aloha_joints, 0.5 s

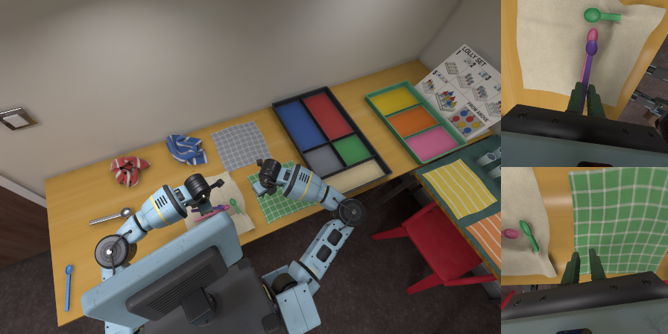R joints 151 67 -104 112 -77 95 33, 467 -353 902, -1 0 -100, 20 -98 0, 18. L joints 140 -4 -87 74 -76 96 -11, 492 -92 934, 0 1 -100, -100 -2 0, 11. Torso joints 281. Base. Camera 124 -91 1943, 41 -22 -89, -39 -92 4
[2.446, -0.067, -1.524, 1.283, -1.322, 1.679, -0.185, 0.10, 2.627, 1.166, -1.822, 1.957, -1.344, 1.661, 0.581, 0.17, 0.281, 0.000, 0.000, 0.000]

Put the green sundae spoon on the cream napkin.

[2.439, -0.129, -1.529, 1.214, -1.334, 1.668, -0.195, 0.08, 2.640, 1.167, -1.835, 1.955, -1.340, 1.658, 0.588, 0.18, 0.280, 0.000, 0.000, 0.000]
